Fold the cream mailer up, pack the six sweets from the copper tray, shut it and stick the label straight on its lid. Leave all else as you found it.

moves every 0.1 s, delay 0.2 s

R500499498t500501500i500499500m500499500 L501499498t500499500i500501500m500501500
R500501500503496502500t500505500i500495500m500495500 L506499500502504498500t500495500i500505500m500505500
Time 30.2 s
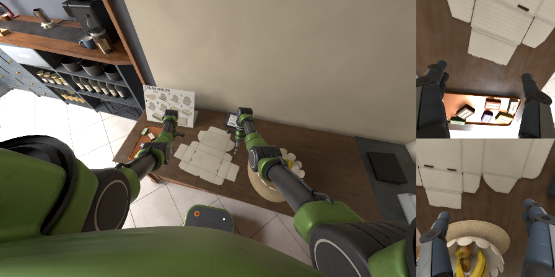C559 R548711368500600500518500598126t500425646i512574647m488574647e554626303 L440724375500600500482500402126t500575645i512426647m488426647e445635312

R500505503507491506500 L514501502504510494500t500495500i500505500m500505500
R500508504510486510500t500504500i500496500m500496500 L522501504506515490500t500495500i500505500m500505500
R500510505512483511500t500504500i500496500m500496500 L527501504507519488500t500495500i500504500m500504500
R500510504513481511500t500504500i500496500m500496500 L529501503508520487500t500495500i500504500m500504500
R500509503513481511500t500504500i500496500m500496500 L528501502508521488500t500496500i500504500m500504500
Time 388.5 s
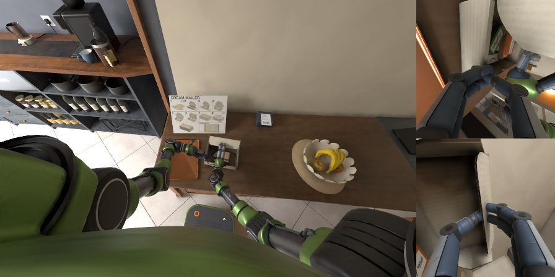C559 R522700359517462591493407463000t500493643i512508644m488508644e551654244 L493723349577563487562422489000t500502642i512503644m488503643e445648290

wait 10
R501503498498501500500t500522486i500480490
R501499496492501501500
R501494493484501503500
R501489491478501504500
R501486491475500505500
R500485493474500505500
R500485495474500505500
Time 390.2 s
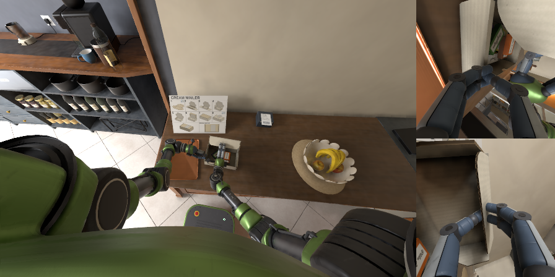C559 R522699358519474595495404474000t500493643i512507644m488507644e555655238 L493723349577563487562422489000t500502642i512503644m488504643e445648290

R500484496474500505500
R500485497475500505500
R500489497482500504500
hold
hold
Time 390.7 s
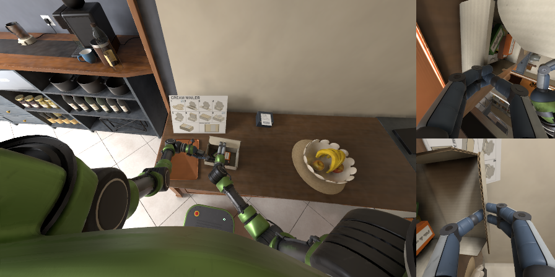C559 R522692356519511597502401511000t500493643i512507644m488507644e559655232 L493723349577563487562422489000t500502642i512503644m488504643e445649289

R500499499499500500500
hold
hold
hold
hold
hold
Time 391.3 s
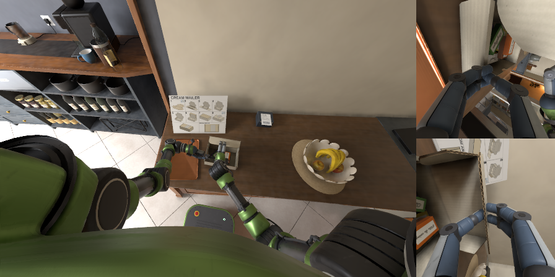C559 R522692356519517597503402517000t500493643i512507644m488507644e558655233 L493723349577563487562422489000t500502642i512503644m488504643e445649289

R500500498
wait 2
Rt500511494i500490496m500490495
Rt500500499i500499500m500499500
Rt500499500i500501500m500501500
Rt500498500i500503500m500503500
Rt500497500i500503500m500503500
Rt500491500i500508500m500509500
Rt500482502i500520501m500520501
Rt500475502i500530500m500531500
Rt500471502i500535499m500530501
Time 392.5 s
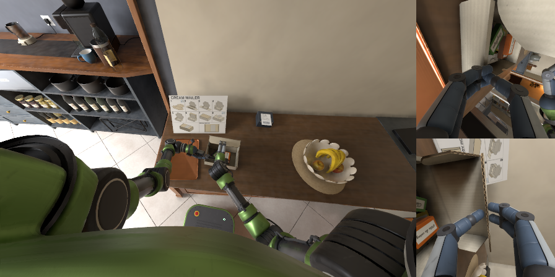C559 R522692355519517597503402517009t500488643i512513645m488513645e558655233 L493723349577563487562422489000t500502642i512503644m488504643e445649289

Ri500520500m500518501
Rt500488500i500507501
hold
hold
Ri500499500
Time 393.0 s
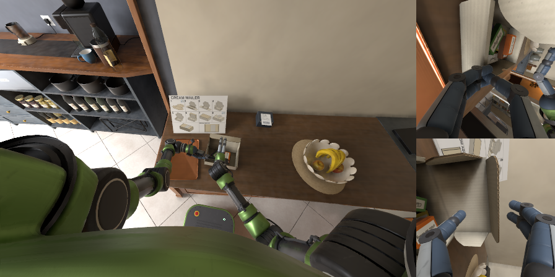C559 R522692355519517597503402517076t500454646i512549646m488547647e558655233 L493723349577563487562422489000t500502642i512503644m488504643e445649289

Rt500499500
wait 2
R502501508493500501500
R503502517486500503500
R504502525480500504500
R505502527478500505500
R505502525477500505500
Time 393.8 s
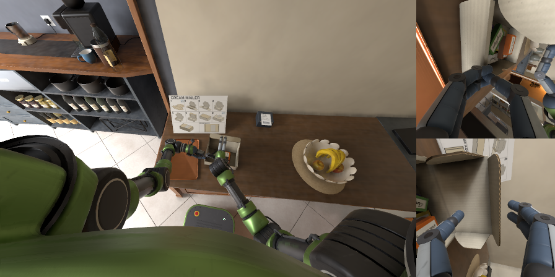C559 R522692359519526595504403525078t500452646i512547647m488547647e557655235 L493723349577563487562422489000t500502642i512503644m488503643e445648290

R505502523477499505500
R504504520477499504500
R504507516477500504500
R502515509477500504500
R500521500477500504500
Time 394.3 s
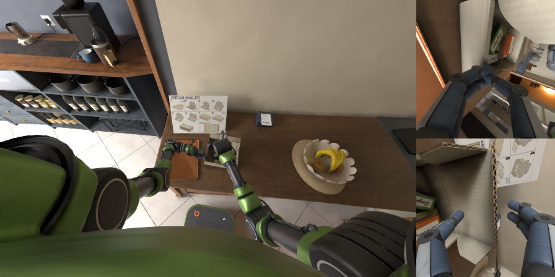C559 R524695368515557581510418556078t500452646i512547647m488547647e549653253 L493723348577563487562422489000t500502642i512503644m488504643e445649289

R498517486480500504500
R495506474485500503500
R494498465488500503500
R493497461490500502500
R492499461490500502500
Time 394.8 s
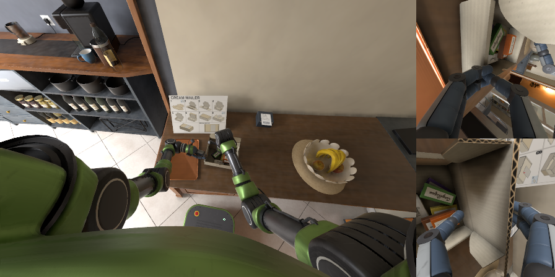C559 R523700363512576563514435575078t500452646i512547647m488547647e548651259 L493723348577563487562422489000t500503642i512504644m488504643e445649289

R492503460490500502500
R493506461489500502500
R493510461489500502500
R494514463488500502500i500498500
R495517465488500502500i500497500m500497500
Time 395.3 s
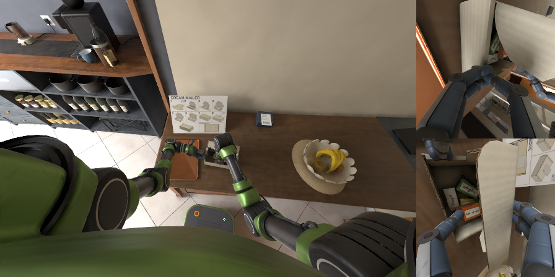C559 R520702347510585552515447584080t500452646i512549647m488549647e549653253 L493723348577563487562422489000t500503642i512504644m488504643e445649289

R496522467488500502500
R497524470489500502500
R498519478491500502500i500496500
R499511487495500501500m500497500
Ri500496500m500496500
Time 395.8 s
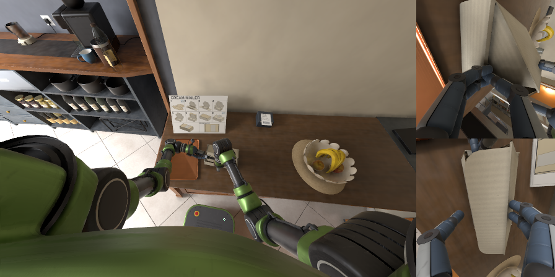C559 R518710335507592538516461591079t500452646i512549647m488548647e550654250 L493723348577563487562422489000t500503642i512504644m488504643e445649289

Ri500496500
Ri500496500
Ri500496500
Rt500519500i500503500m500503500
Rt500521502i500505500m500505500
Rt500524499i500507500m500506499
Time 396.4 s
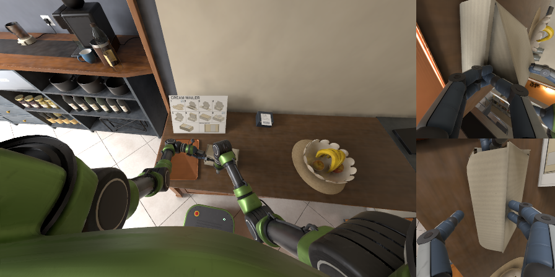C559 R517711333507593537516463591078t500452646i512547646m488547647e550654250 L493723348577563487562422489000t500503642i512504644m488504643e445649289

Rt500523498m500505500
Rt500523496i500500501m500501500
Rt500523494i500494501m500495501
Rt500523492i500489501m500489501
Rt500524489m500483501
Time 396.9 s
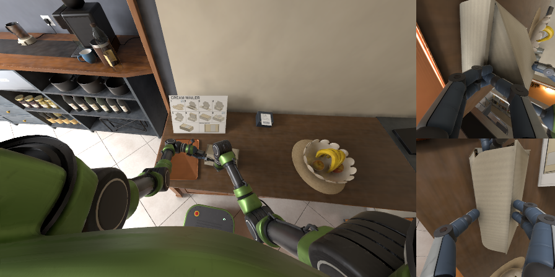C559 R517711333507593537516462591051t500487645i512556646m488555646e550654250 L493723349577563487562422489000t500502642i512503644m488504643e445649290

hold
hold
hold
Rt500515493i500490501m500487501
Rt500504498i500497500m500496500
Rt500499500i500501500m500501500
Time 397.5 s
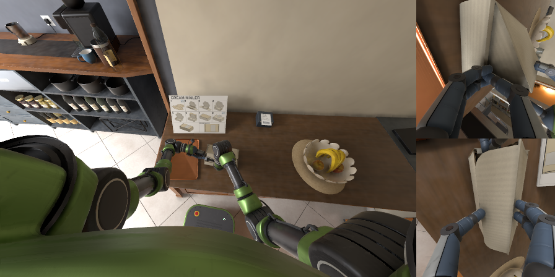C559 R517710334507592538516461591050t500491645i512558646m488557646e551654249 L493723349577563487562422489000t500502642i512503644m488504643e445648290

Rt500497500i500502500m500502500
Rt500496500i500504501m500503501
R501501500t500494500i500504500m500504500
R500505496498500501500t500475500i500511501m500511501
R499511493496500501500t500466499i500507500m500507500
R498516490495500501500t500465498i500503500
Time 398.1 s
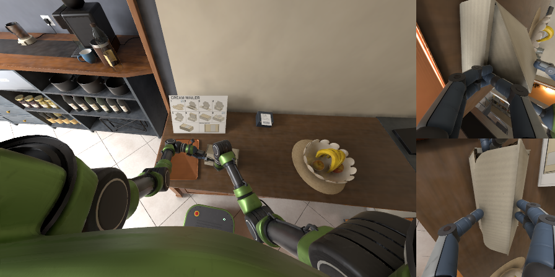C559 R517711333507593537516462591060t500485645i512563646m488562646e550654250 L493723348577563487562422489000t500502642i512503644m488504643e445649289

R498518490494500501500t500483499m500498500
R499514493495500501500t500495500i500498500m500497501
Ri500497501
Rm500497502
hold
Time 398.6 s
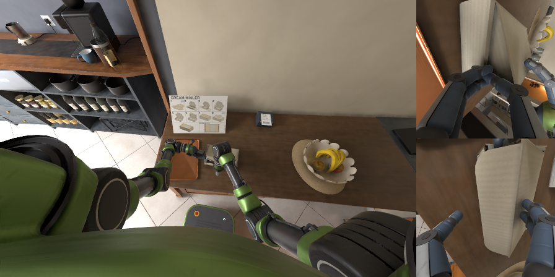C559 R517716331506595532517468593102t500450645i512570646m488569646e550654250 L493723349577563487562422489000t500502642i512503644m488504643e445649289

Ri500498501m500497501
Rt500501501i500498501
hold
hold
hold
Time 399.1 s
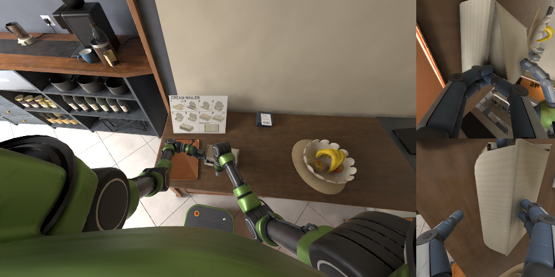C559 R517717330506595531517469594098t500452646i512568647m488567647e550654250 L493723348577563487562422489000t500502642i512503644m488504643e445649289

hold
hold
hold
Ri500499500
hold
hold
hold
hold
hold
hold
hold
hold
hold
hold
hold
hold
hold
Ri500499500
Ri500500501
Ri500500501
hold
Ri500499500
hold
hold
hold
Rm500498500
Ri500499499
hold
Ri500499500
hold
hold
Rm500498501
hold
hold
hold
hold
Ri500499501
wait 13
Ri500499500
Ri500491501m500490501
Ri500488502m500487502
Ri500490501
Ri500496501m500494501
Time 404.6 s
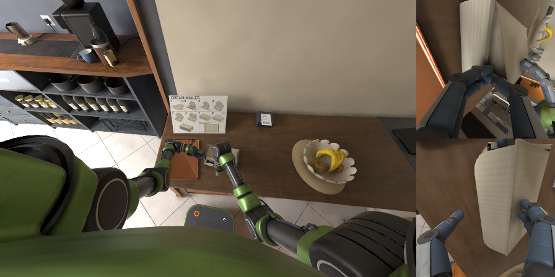C559 R517717330506595530517469594097t500452646i512566647m488566647e550653250 L493723348577563487562422489000t500502642i512503644m488504643e445649289

Ri500499500m500498500
hold
Ri500494500m500495500
Rm500493501
Ri500494501m500493501
Ri500497500m500494500
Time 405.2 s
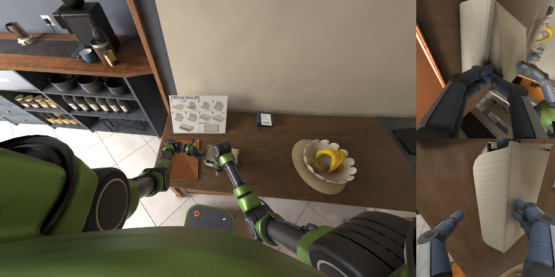C559 R517717330506595530517469594088t500452646i512558648m488557647e550653250 L493723348577563487562422489000t500502642i512503644m488504643e445649289

hold
Ri500498500m500497500
Ri500495500m500496501
Ri500493500
Rt500504500
Rt500524500i500496500m500496500
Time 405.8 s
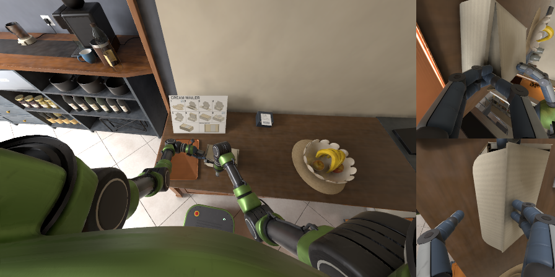C559 R517717330506595530517469594083t500452646i512553648m488553648e550653250 L493723348577563487562422489000t500502642i512503644m488504643e445649289

Rt500523501i500498500m500494500
Rt500523499i500499500m500492500
Rt500522497
Rt500522496i500495500m500494500
Rt500518496
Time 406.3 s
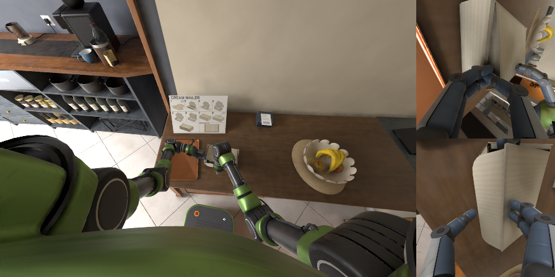C559 R517717330506595530517469594054t500478646i512551647m488549648e550653250 L493723348577563487562422489000t500502642i512503644m488504643e445649289

Rt500510497
Ri500496499
Ri500495499
hold
Ri500498500
Ri500499500
Ri500501500
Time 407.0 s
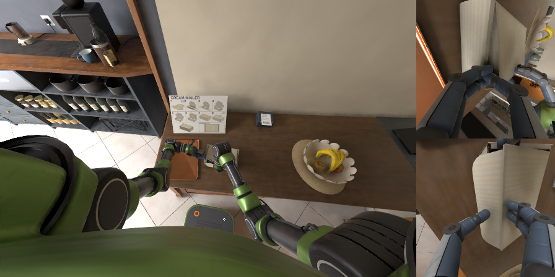C559 R517717330506595530517469594029t500499641i512545646m488546648e550653250 L493723348577563487562422489000t500502642i512503644m488504643e445649289

Rm500497500
R501498500501500500500i500497500
R501492503505500499500i500497500
R502488506510500498500
R502487509516500497500m500498500
R503491509520500496500
R502496509523500496500
R502502507524500496500t500501500
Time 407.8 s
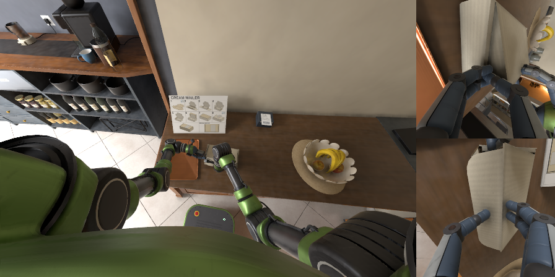C559 R517714333508591541516459590027t500499641i512543646m488544648e551654248 L493723348577563487562422489000t500502642i512503644m488504643e445649289

R501506506524500496500
R501508505524500496500t500502499
R501509505524500495500
R502509505524500495500
R502510505524500495500t500498501
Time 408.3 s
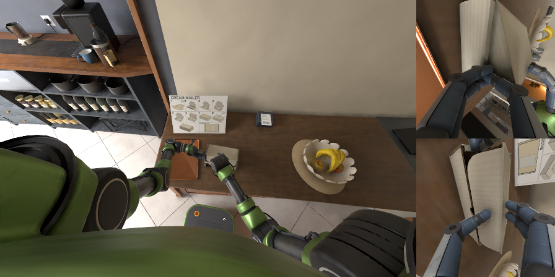C559 R518715336513573567513432572025t500501640i512543646m488544648e555655238 L493723349577563487562422489000t500502642i512503644m488504643e445648290

R501510504522500497500t500496503
R501507502515499498500t500493504
Rt500492505
Rt500492504
Rt500496502
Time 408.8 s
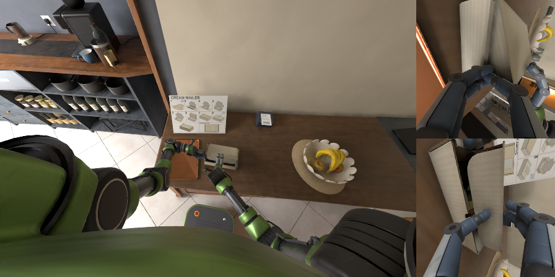C559 R518717339516550585509413549028t500498642i512542646m488544648e560655231 L493723349577563487562422489000t500502642i512503644m488503643e445648290

Rt500500499
Rt500504497
hold
hold
Rt500501500
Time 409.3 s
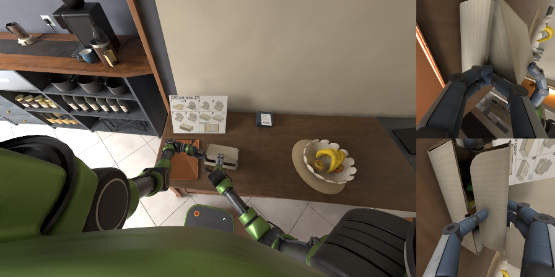C559 R518718338516549586509413548030t500497642i512544646m488544648e560655231 L493723349577563487562422489000t500502642i512503644m488503643e445648290

hold
R500503498
R499507496t500499500
R499510494499500500500
R498511493497500501500 L500501498
R498509492491500502500 L496494499
R498506490484500503500 L489484500
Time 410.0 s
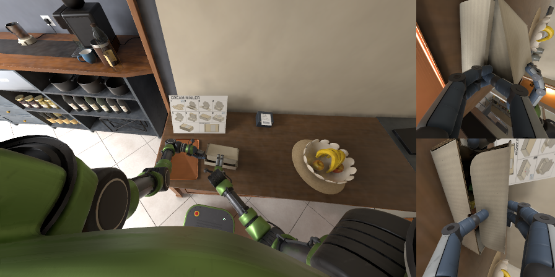C559 R518720337516550585509413549031t500496642i512544646m488544648e560655231 L493723349577563487562422489000t500502642i512503644m488503643e445648290

R499502490479500504500 L481477502i500498501m500498501
R499501490476500505500 L475474503t500500501
R499501491475500505500 L473475504t500499501
R499502492474500505500 L473475505t500500501
R499504492474500505500 L478472512500496501500t500502501i500499500m500499500
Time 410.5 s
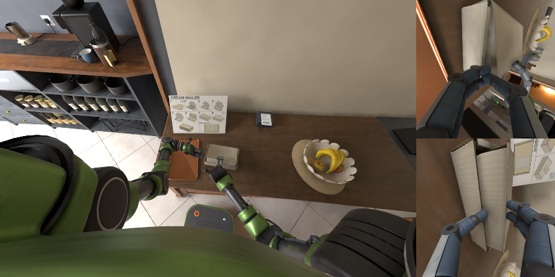C559 R517722333513569571513427568032t500496642i512544646m488545648e557655234 L487716349576563487562423489000t500501642i512501645m488501645e443650284

R499505493475500504500 L482468520500492503500t500503501i500499500m500498500
R499506495480500503500 L486464526500488505500t500502501m500499500
R500506496487500502500 L488462529500487506500t500499500i500502499m500502499
R500507497493500501500 L489461529500486506500t500498499i500503498m500503499
R500507497496500501500 L489462528501487506500
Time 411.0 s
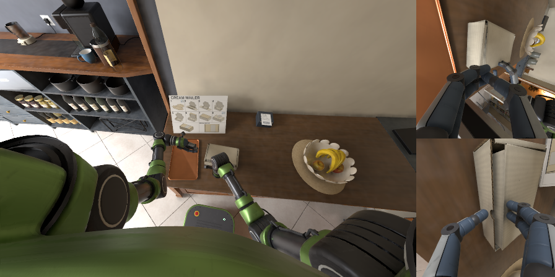C559 R517724330509589546516454587032t500496642i512544646m488546648e552654244 L478704356575566493566425495000t500500642i512500645m488500645e442651281

R500506498 L492472520501490504500i500502499m500502499
L495483511t500497499i500503499m500503499
Lt500496498i500504498m500504498
Lt500497499
Lt500498499i500503498m500503498
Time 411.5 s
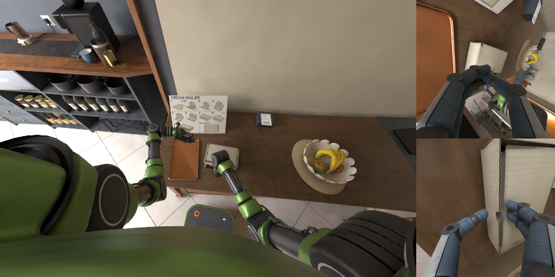C559 R517727330508591541516458589031t500496642i512544646m488545648e552654246 L475693366571571504571429504000t500500642i512500645m488500645e442651279

Li500504498
Lt500496498m500504498
Lt500495497i500506497m500505497
Lt500494497m500506497
Lt500493496i500507496m500507496
Lt500492495i500508496m500507496
Lt500491495m500508496
Lt500489494i500510495m500510495
Lt500489493i500511494
Li500510495
hold
Lt500488493i500511494m500511494
Lt500487492i500512494
Lm500512494
hold
Li500511494m500511494
Lt500489494i500510495m500509495
Lt500488493i500510494m500510494
Lt500489494i500510495m500509495
Li500509495
hold
Lt500490494m500508495
hold
Lt500489493m500509495
Lt500487492i500511494m500511494
Lt500486492
hold
Lt500487492
Lt500489494i500509495m500509496
hold
Lt500490494
Lt500493496i500506497m500506497
Lt500494496
Lt500493496
Lt500490494i500508495m500508495
Lt500488493i500510494m500510494
Lt500487492
Lt500485490i500513493m500513493
Lt500485490
Lt500484489i500514492m500513492
Lt500484490i500513492
hold
Lt500483489i500514492m500514492
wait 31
R500487497505500499500t500480503i500491500m500494499 L500480501
R500474495510500498500i500488500m500490499 L499461503
R499462493515501497500i500488500m500489499 L500445503
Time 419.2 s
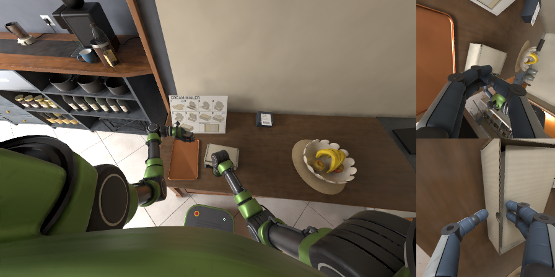C559 R517727330508591541516458589031t500496642i512543646m488545648e552654245 L475693366571571504570429504000t500499641i512502644m488503643e442652279

R500460495517501498500t500494501i500488500m500488500 L501440500
R504467514516500501500i500490500m500488500 L502439495500500501500
R510477536514499505500i500495500m500493500 L503441492
R517484556512498508500i500497500m500494500 L503457493
R522486563512498508500t500502500m500498500 L502476496
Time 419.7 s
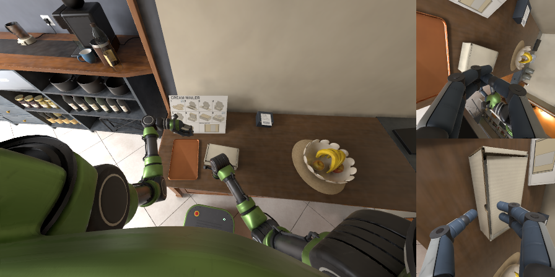C559 R517713331510581558516441579033t500476645i512525646m488528647e555655238 L474672367570571504571430504000t500499641i512502644m488503643e442652279

R527486564513498507500t500506498i500496499m500497499
R532486560513498506500t500499500i500499500m500498500 L501497499
R537486556513498504500
R541485553514499503500t500497501
R544485551514499502500
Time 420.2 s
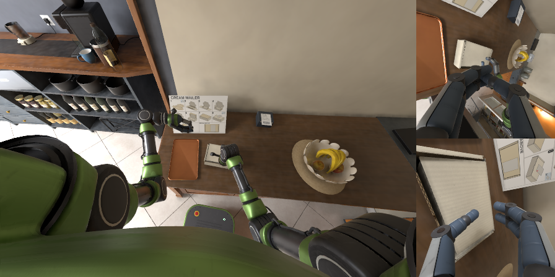C559 R525708353501572569520432570026t500479645i512522646m488524646e554654244 L475664365570571504571430505000t500499641i512502644m488503643e442652279

R547485549514500501500
R550485547514500500500
R553485544513500499500
R555484540513500498500
R557484535513501497500
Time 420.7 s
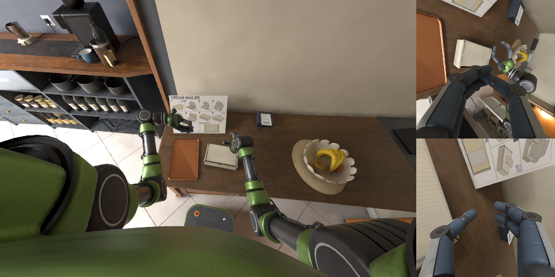C559 R544702377497556583521420556029t500476646i512523646m488523647e555653255 L475663365570571504571430505000t500499641i512502644m488503643e442652279

R558485531513502496500
R560485529513502495500
R562485526512502495500
R564485524511502494500
R565486519511502493500
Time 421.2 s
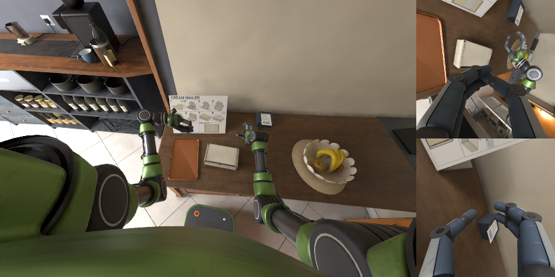C559 R566696391500541591518410541029t500476646i512523646m488523647e560651263 L475663365570571504571430504000t500499641i512502644m488503643e442652279

R566487516511503492500
R567489511510503492500
R567489508510503492500
R567492504509504491500
R564494502508504491500
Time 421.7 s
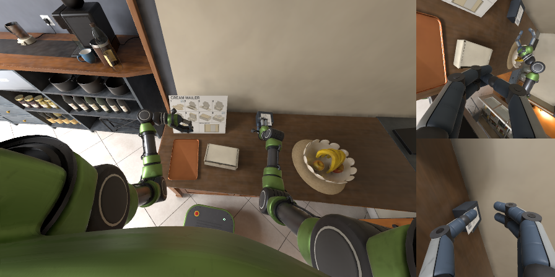C559 R593690399506527596510404526029t500476646i512523646m488523647e567648268 L475663365570571504571430505000t500499641i512502644m488503643e442652278

R547497500506503493500
R527498500
hold
hold
hold
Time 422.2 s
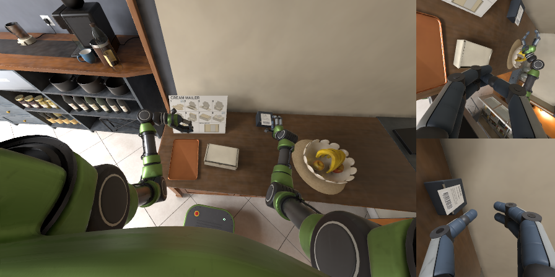C559 R612689400511518598502402517029t500476646i512523646m488523647e571646271 L475663365570571504571430505000t500499641i512502644m488503643e442652278

hold
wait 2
L500500499
R500503499e500504502 L500504499e500504502
R499510499e500511502 L499511499e500511502
R499520499e500519502 L499520499e500520502
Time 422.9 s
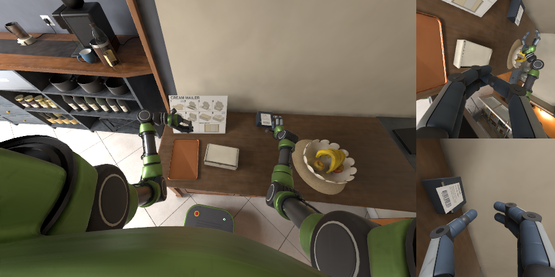C559 R613689400511517598502401517029t500476646i512523646m488523647e572647271 L475663365570571504571430504000t500499641i512502644m488503643e442652278

R500528499e501524502 L500528499e500525501
R500532499e501526502 L500531499e500527501
R500532499e501527502 L500532499e500528501
R500529499e501527502 L500530498e500528501
R500527498e500528502 L500528498e500528502
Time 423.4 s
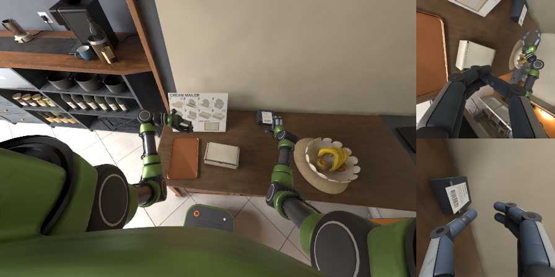C559 R613690400511517598502402517029t500476646i512523646m488523647e572646271 L475664365570571504571430505000t500499641i512502644m488503643e442652278

R500527498e500527502 L500527498e500528502
R500526498e500527501 L500526499e500527502
R500526499e500527502 L500526499e500527502
R500526499e500527502 L500526499e500527502
R500525499e500527502 L500525499e500527502
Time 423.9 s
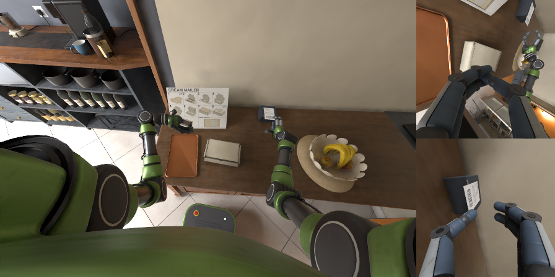C559 R613690400511517598502401517029t500476646i512523646m488523647e572646271 L475665365570571504571430504000t500499641i512502644m488503643e442652278

R500521499e500527501 L499521499e499527503
R500513499e500520501 L499514499e499520503
hold
L500501499
hold
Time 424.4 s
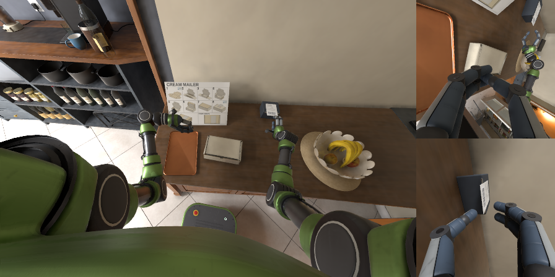C559 R613689400512517598502401517029t500476646i512523646m488523647e572647271 L475664365570571504571430505000t500499641i512502644m488503643e442652279

hold
hold
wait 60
R500503510
R501508521500501500500
R501510530
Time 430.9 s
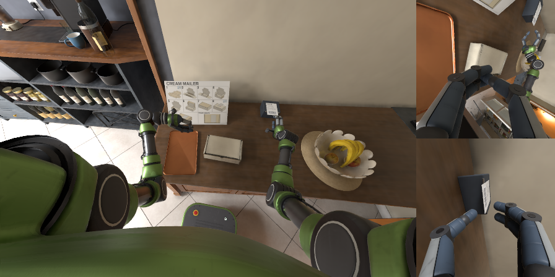C559 R613689400512517598502402517029t500476646i512523646m488523647e572646271 L475663365570571504571430505000t500499641i512502644m488503643e442652279

R502510530
R502506526
R501503521
R501500517
R500499515
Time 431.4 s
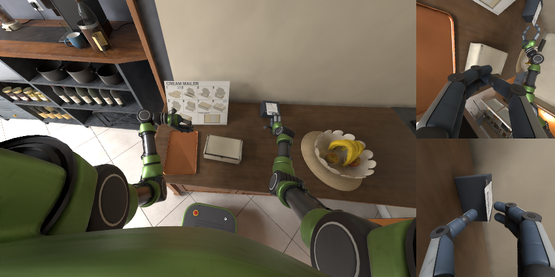C559 R614692411512517598502401517029t500476646i512523646m488523647e576639284 L475663365570571504571430505000t500499641i512502644m488503643e442652278

R500499510
hold
R500499501
hold
hold
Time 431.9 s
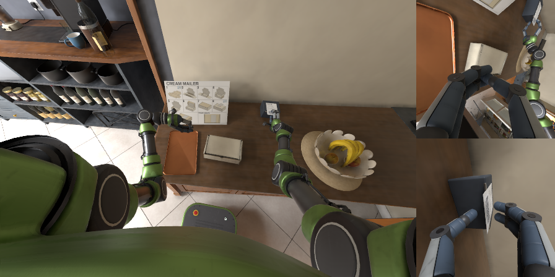C559 R614693416512517598502401517029t500476646i512523646m488523647e577635289 L475663365570571504571430505000t500499641i512502644m488503643e442652278

hold
hold
hold
R499498499
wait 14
R502499498t500505500i500496500m500495500
R503499498
Rt500505500i500495500m500494500
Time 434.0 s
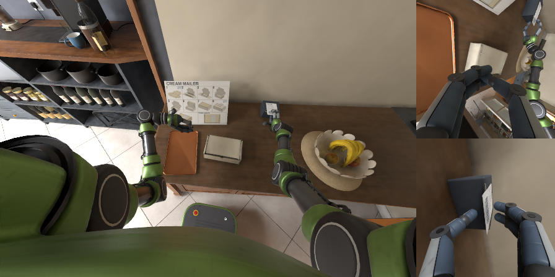C559 R614692416512517598502402517028t500477646i512522646m488522647e577635289 L475663365570571504571430505000t500499641i512502644m488503643e442652278

Rt500505500i500496500m500494500
Rt500505500i500496500m500494500
Rt500505500i500495500m500494500
Rt500505500m500494500
Rt500505500i500495500m500494500
